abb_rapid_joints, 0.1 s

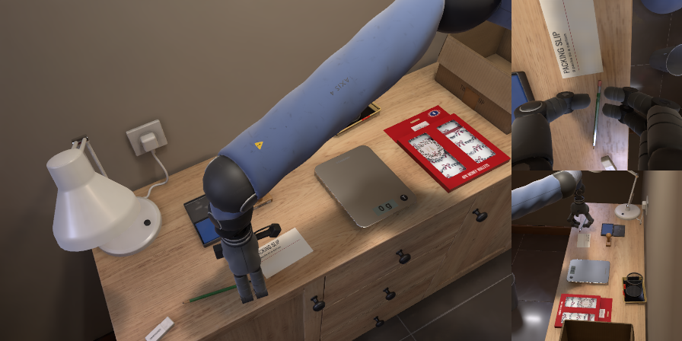R joints 94 8 -120 66 -64 15 25, 921 -2 27, 0 0 -100, -59 81 -1, 19, tips 0 -21 158, 15 20 160, -15 20 160. Torso joints 732. Camera 701 352 872, 27 -58 -77, -94 -31 -9
MoveAbsJ [93.9,7.8,-120.3,66.0,-63.9,14.7,24.7], vmax, fine, tool0;
g_MoveTo 19.1;
Set_thumb [0.0,-21.4,158.2];
Set_index [15.2,20.3,160.0];
Set_middle [-15.2,20.1,160.0];
Set_torso [732.2];

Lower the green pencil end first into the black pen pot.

MoveAbsJ [93.4,7.6,-120.1,65.1,-63.6,14.7,25.2], vmax, fine, tool0;
g_MoveTo 18.5;
Set_thumb [0.0,-21.1,158.2];
Set_index [15.2,20.5,160.0];
Set_middle [-15.2,20.3,160.0];
